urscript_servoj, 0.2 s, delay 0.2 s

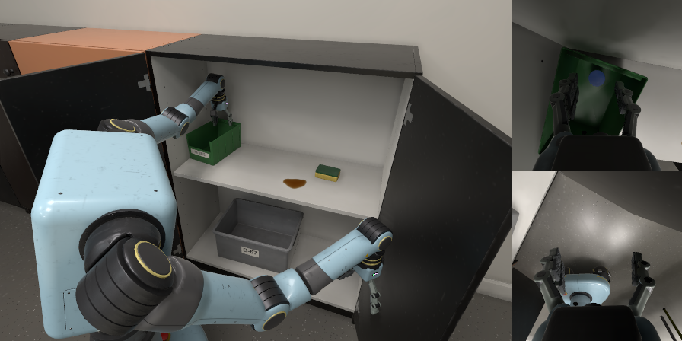R joints 53 -9 68 -8 -107 4, 628 -161 562, 0 0 -100, 0 -100 0, 104. L joints 72 53 39 22 -90 12, 538 787 735, 17 25 -95, 80 -60 -2, 62. Torso joints 174. Camera 139 -576 1336, 33 78 -53, 92 -39 -1
servoj([0.9189, -0.1651, 1.1954, -0.1351, -1.8738, 0.0627]) # right
rq_move(0) # right
servoj([1.2511, 0.9332, 0.6884, 0.3853, -1.5700, 0.2054]) # left
rq_move(104) # left
set_torso([0.174])

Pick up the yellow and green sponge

servoj([1.3112, 0.8666, 0.8851, 0.3294, -1.7854, 0.0905]) # left
